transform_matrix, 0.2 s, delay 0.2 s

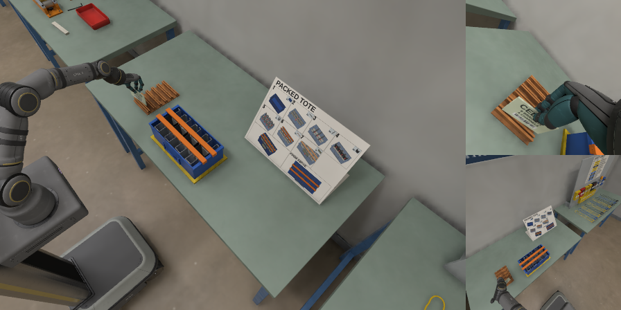R 613 230 107, 1 0 -100, 100 -1 1, 0, tips 12 31 104, 18 41 105, 4 44 105. Base. Camera 308 -721 1031, 36 38 -85, 74 -68 0
matrix: 0.011 1.000 0.007 0.613 1.000 -0.011 -0.002 0.230 -0.002 0.007 -1.000 0.107; gripper: 0.000; thumb: 0.012 0.031 0.104; index: 0.018 0.041 0.105; middle: 0.004 0.044 0.105
base: 0.000 0.000 0.000

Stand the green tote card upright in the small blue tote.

matrix: 0.011 1.000 0.006 0.611 1.000 -0.011 -0.002 0.227 -0.002 0.006 -1.000 0.109; thumb: 0.014 0.045 0.099; index: 0.017 0.035 0.102; middle: 0.004 0.040 0.103
